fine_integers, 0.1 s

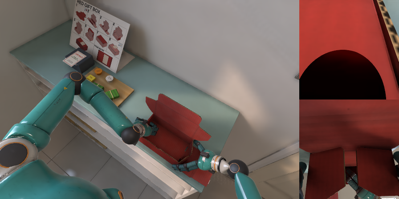R 489 -128 850, -2 78 -62, -100 -2 0, 126, tips 0 -80 143, 12 79 144, -12 82 141. L 512 86 838, 67 5 -74, -5 100 3, 4, tips 0 14 129, 12 -7 126, -12 -7 129. Base. Camera 158 -110 1645, 49 29 -82, 59 -80 7
48885,-12829,85011,-17028,16677,8252,12610,0,-8046,14269,1151,7927,14356,-1152,8225,14137,51227,8551,83785,-488,24053,538,416,0,1415,12916,1152,-725,12650,-1151,-696,12873,0,0,0

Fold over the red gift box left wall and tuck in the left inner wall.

48720,-15507,87061,-17350,17023,7943,12610,0,-8939,13600,1152,8827,13722,-1151,9129,13498,51240,8537,83517,-402,23989,439,0,0,-265,11705,1152,62,12279,-1151,328,12247,19,-14,-3
